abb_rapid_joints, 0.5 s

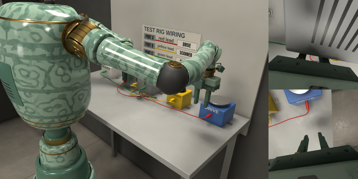R joints 40 75 -34 97 115 -114 52, 412 -491 151, 0 0 -100, 1 -100 0, 34. L joints 92 13 -115 76 -108 77 -139, 505 69 58, -1 1 -100, 0 -100 -1, 34. Torso joints 386. Base. Camera -356 -888 584, 63 65 -42, 72 -69 1
T_ROB_R: MoveAbsJ [39.9,75.0,-34.3,96.9,115.4,-113.7,52.3], vmax, fine, tool0;
T_ROB_R: g_MoveTo 33.6;
T_ROB_L: MoveAbsJ [92.0,13.0,-115.0,75.7,-107.6,76.7,-139.1], vmax, fine, tool0;
T_ROB_L: g_MoveTo 33.6;
Set_torso [386.4];
Set_base [0.0,0.0,0.0];

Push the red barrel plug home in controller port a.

T_ROB_R: MoveAbsJ [39.8,75.1,-34.3,97.0,115.5,-113.7,52.3], vmax, fine, tool0;
T_ROB_L: MoveAbsJ [91.3,13.1,-115.1,75.1,-108.1,75.6,-138.8], vmax, fine, tool0;
